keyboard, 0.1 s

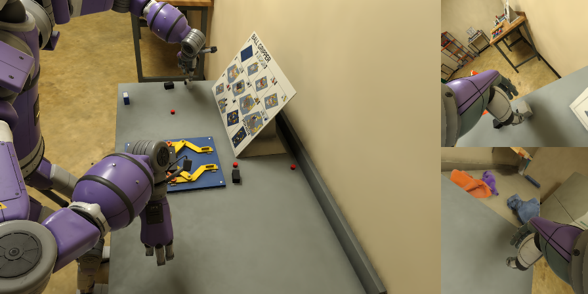R -68 646 316, 0 100 0, 22 0 -98, 28, tips 15 25 124, 24 68 125, 6 69 125, -10 40 66. L -72 672 1107, 0 100 0, 35 0 -94, 42, tips 15 -18 124, 24 -75 125, 6 -75 125, -10 -40 66. Base. Camera 1575, 7 70 71, 100 -10 0

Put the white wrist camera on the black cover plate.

L> d1 f8
